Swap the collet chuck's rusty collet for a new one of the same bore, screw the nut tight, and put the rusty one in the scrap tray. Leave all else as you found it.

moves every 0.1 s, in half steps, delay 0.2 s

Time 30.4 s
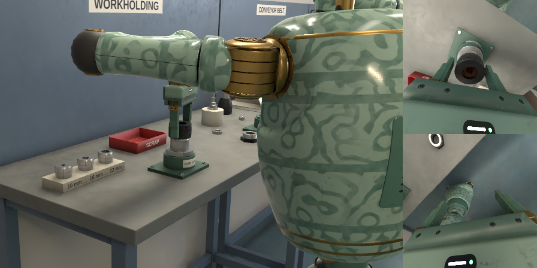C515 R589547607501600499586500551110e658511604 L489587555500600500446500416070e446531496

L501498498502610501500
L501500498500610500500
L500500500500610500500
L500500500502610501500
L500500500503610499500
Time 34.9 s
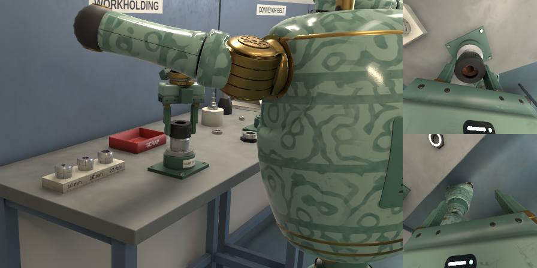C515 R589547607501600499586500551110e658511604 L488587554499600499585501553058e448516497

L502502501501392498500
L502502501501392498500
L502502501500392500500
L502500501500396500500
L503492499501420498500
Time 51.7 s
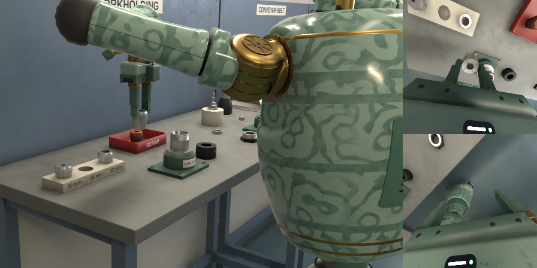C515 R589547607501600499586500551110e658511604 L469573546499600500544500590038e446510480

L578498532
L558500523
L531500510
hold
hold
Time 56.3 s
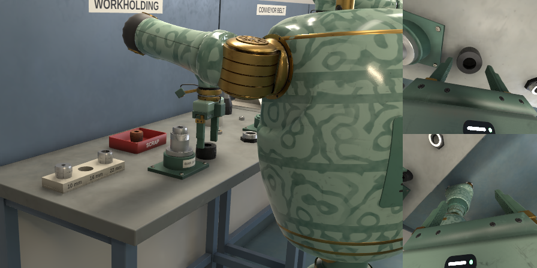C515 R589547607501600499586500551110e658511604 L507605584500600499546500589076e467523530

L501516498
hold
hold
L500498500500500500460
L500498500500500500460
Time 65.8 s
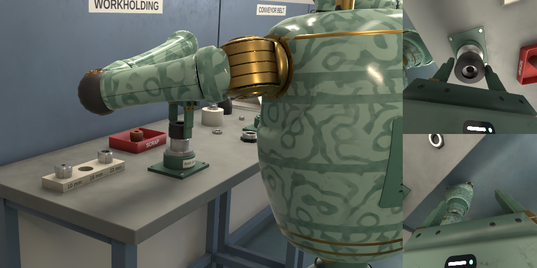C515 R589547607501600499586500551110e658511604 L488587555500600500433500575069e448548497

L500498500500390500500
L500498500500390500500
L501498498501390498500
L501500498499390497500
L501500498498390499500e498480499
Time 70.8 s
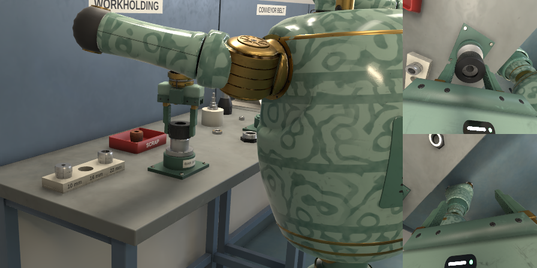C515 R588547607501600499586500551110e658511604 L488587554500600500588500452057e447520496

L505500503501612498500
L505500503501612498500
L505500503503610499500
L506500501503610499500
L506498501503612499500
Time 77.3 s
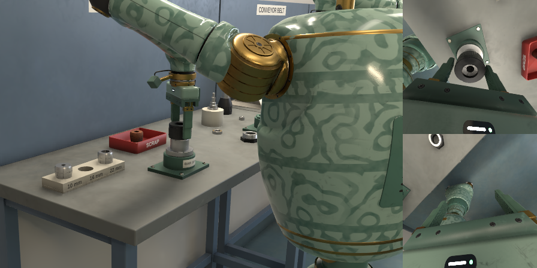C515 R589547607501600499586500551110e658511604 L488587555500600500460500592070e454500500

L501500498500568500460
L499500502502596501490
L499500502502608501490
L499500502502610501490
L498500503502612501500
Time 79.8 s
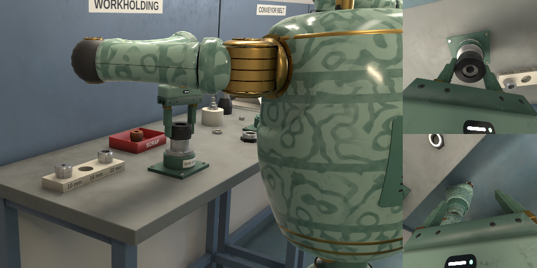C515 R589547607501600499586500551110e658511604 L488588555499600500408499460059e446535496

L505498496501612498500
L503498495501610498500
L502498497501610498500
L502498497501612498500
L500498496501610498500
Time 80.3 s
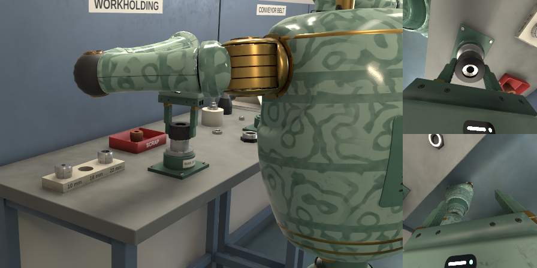C515 R589547607501600499586500551110e658511604 L489588555500600500418500557059e447542497

L499498497501598498500
L499498497500584500500
L498498499500572500500e517560507
L497498498500544500500
Le508528502
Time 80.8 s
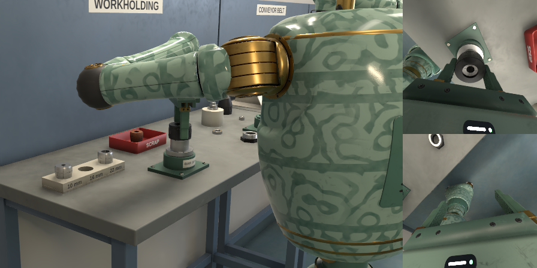C515 R589547607501600499586500551110e658511604 L489588555500600499488500599059e449551497

hold
hold
L497498501500484500511
L497500501500462500500
L498500499500430500500
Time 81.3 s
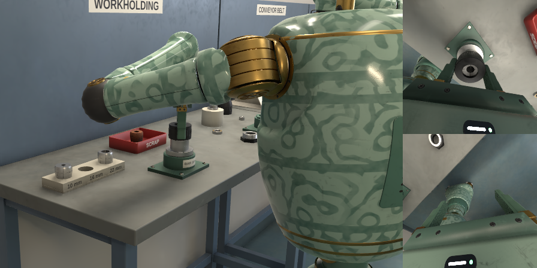C515 R589547607501600499586500551110e658511604 L489588555500600500490500600069e450554498

L501500498500404500500
L501498498500392500500
L501498498500390500500
L500498500500390500500e495476497
L500498500500390500500
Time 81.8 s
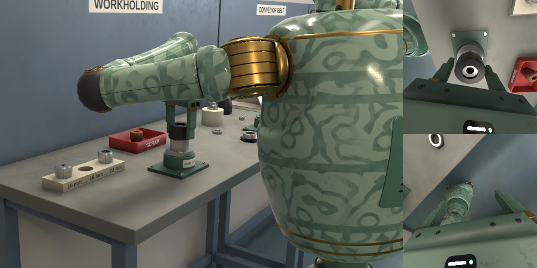C515 R589547607501600499586500551110e658511604 L488588555500600500420500560070e448547497

L500498500500392500500
L501500498500392500500
L503498499500390500500
L501498498500390500500
L501498498501390498500
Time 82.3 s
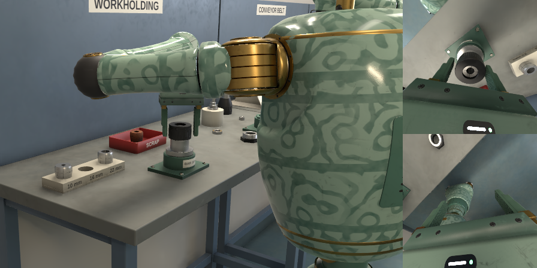C515 R589547607501600499586500551110e658511604 L488588555500600500407500464070e447540496

L501498498499390497500
L500498500498390499500
L500500500497390501500
L502500501500390500500
L500498500500390500500
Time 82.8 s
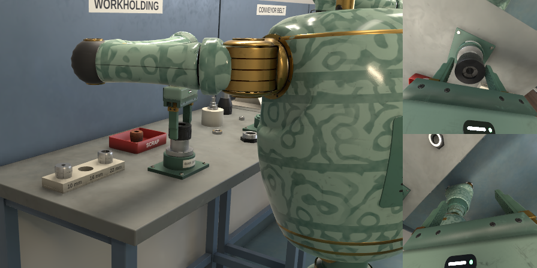C515 R589547607501600499586500551110e658511604 L488588555500600500482500402070e446532496

L501498498500390500500
L501498498498390499500
L501498498498390499500
L500498500500390500500
L500500500500390500500e502482501
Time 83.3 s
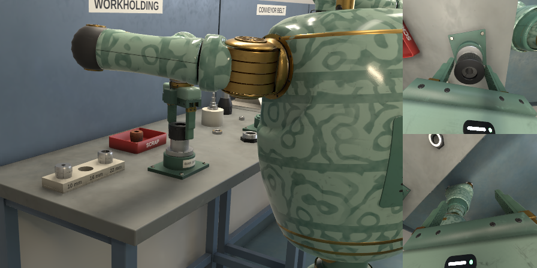C515 R589547607501600499586500551110e658511604 L488588555500600500574500432070e446526496

L501500498498390499500
L501498498498390499500
L500498500500390500500
L500498500500390500500
L501498498500390500500
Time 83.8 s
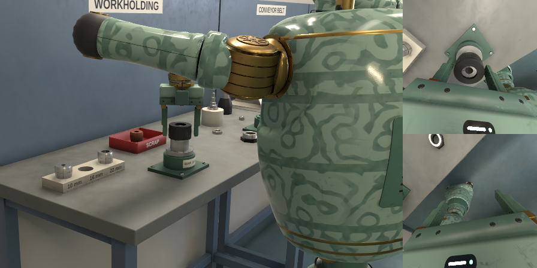C515 R589547607501600499586500551110e658511604 L488588555500600500596500527070e447520497

L501500498500392500500
L500500500500390500500
L500498500500390500500
L501498498501394498500
L501498498501412498500
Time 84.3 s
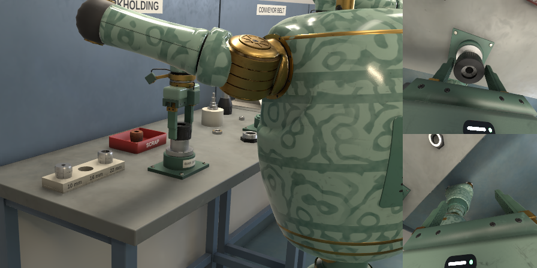C515 R589547607501600499586500551110e658511604 L488588555499600500528500596070e449512498

L501500498498430499500
L502500501498442499500e510472506
L502498501500450500500e527442513
L500498500500470500500e525446509
hold
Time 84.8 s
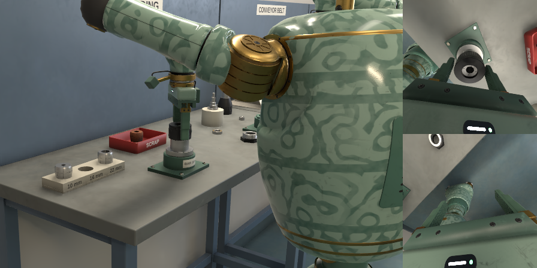C515 R589547607501600499586500551110e658511604 L489588555500600500464500593070e452504499

hold
hold
L501500498500518500460
L501500498502538501460
L500500500502570501460
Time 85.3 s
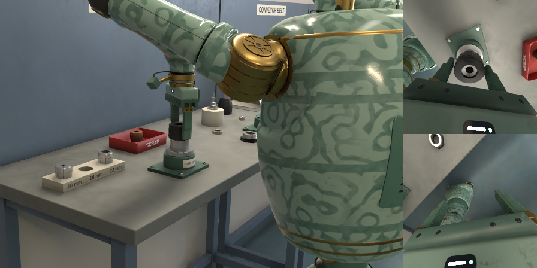C515 R589547607501600499586500551110e658511604 L488588555500600499464501593058e454501500

L499498502502596501490
L499498502502610501490
L499498502502614501490
L498498503502614501500
L500498504503612499500
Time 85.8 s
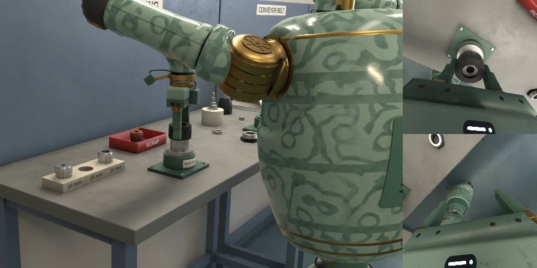C515 R589547607501600499586500551110e658511604 L489588554500600499546501589057e451508498

L500498504503612499500
L500498504503612499500
L502498505503612499500
L502498505503614499500
L503498506504612497500
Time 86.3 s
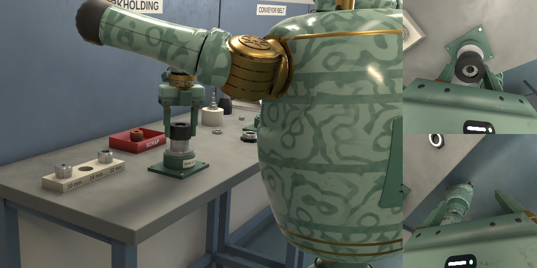C515 R588547607501600499586500551110e658511604 L488588554499600499600501507057e448516497

L503498506504614497500
L504498505503612499500
L504498505501612498500
L505498503501614498500
L505498503501612498500
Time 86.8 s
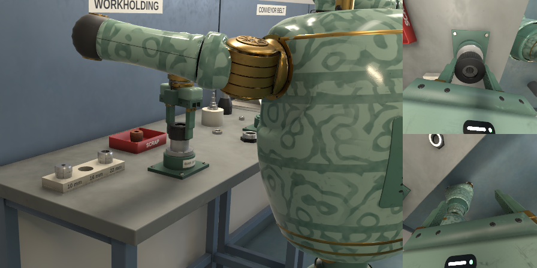C515 R588547607501600499586500551110e658511604 L488588554499600500557500418057e447523496

L505498503501612498500
L506498501501614498500e498520499
L506498501501614498500
L506496501501614498500
L504496500501612498500
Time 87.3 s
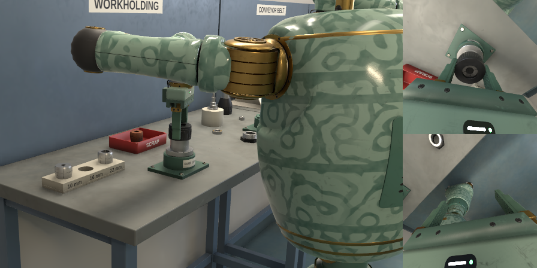C515 R588547607501600499586500551110e658511604 L488588555499600500459499409057e446529496

L504496500501612498500
L505496498501612498500
L505496498501614498500
L505496498501614498500
L503496499501614498500
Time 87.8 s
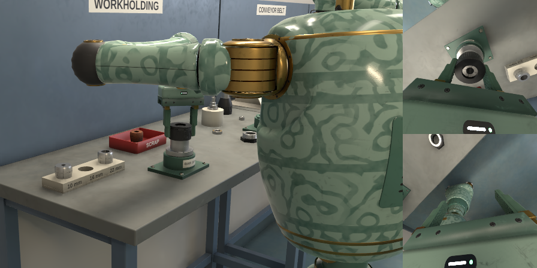C515 R589547607501600499586500551110e658511604 L488588555499600500401499488057e446536496

L503496499501614498500
L503496499501614498500
L501496498501612498500
L501496498501608498500
L501496498500590500500
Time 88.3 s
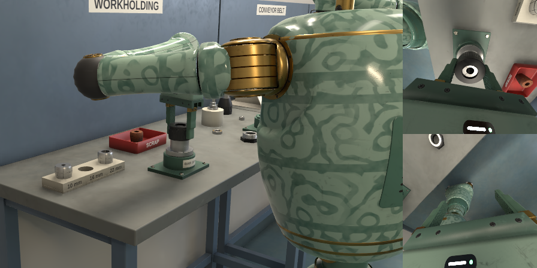C515 R589547607501600499586500551110e658511604 L488588555500600500437500578057e447543496

L502498501500566500490
L501498498500552500490e511542504
L498498499501544498490e518564505
L500498500501528498490
L502498501500514500490e509520505
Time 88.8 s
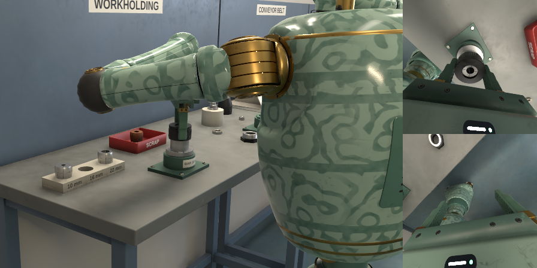C515 R589547607501600499586500551110e658511604 L488588555500600500488500599057e449553497

L500498500500508500490
hold
hold
hold
L502498501500506500518
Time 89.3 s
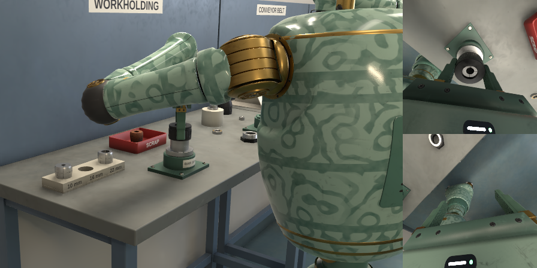C515 R589547607501600499586500551110e658511604 L488588555500600500491500600058e450555497

hold
L501496498500502500514
L501480498500494500500
L501460498500484500500
L502442497500474500500
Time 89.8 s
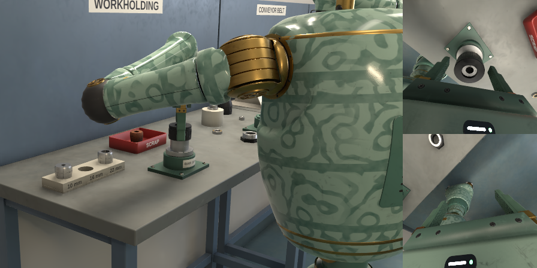C515 R589547607501600499586500551110e658511604 L488586555500600500491500600090e450553498

L503432495500468500500
L507430483500466500500
L512436470500466500500
L519442453498468499500
L522448444498468499500
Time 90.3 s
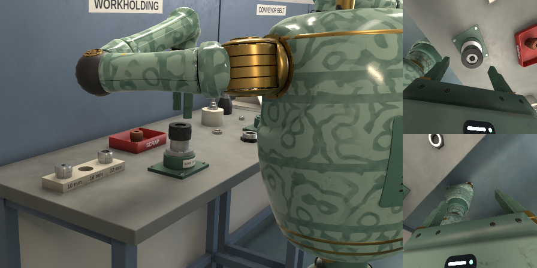C515 R589547607501600499586500551110e658511604 L490569551500600500461499592090e447537498

L520458447500472500500
L516470459498480499500
L510484478498490499500
hold
hold
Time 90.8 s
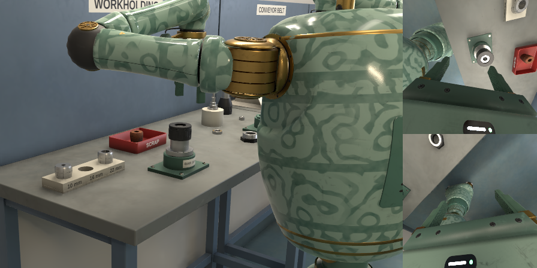C515 R589547607501600499586500551110e658511604 L494560541500600500445500584090e445526492

hold
hold
hold
hold
hold
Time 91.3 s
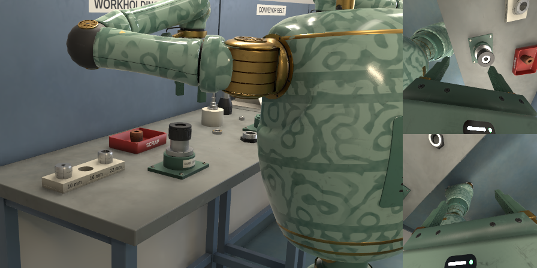C515 R589547607501600499586500551110e658511604 L494561541500600500445500584090e445525492

hold
hold
hold
hold
hold
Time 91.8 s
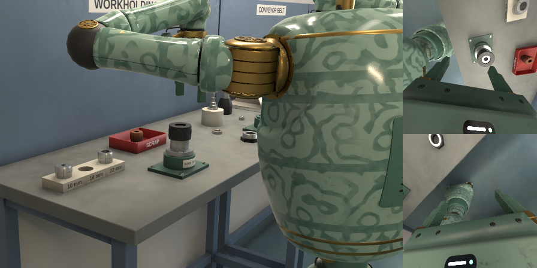C515 R589547607501600499586500551110e658511604 L494561541500600500445500584090e445525492

done
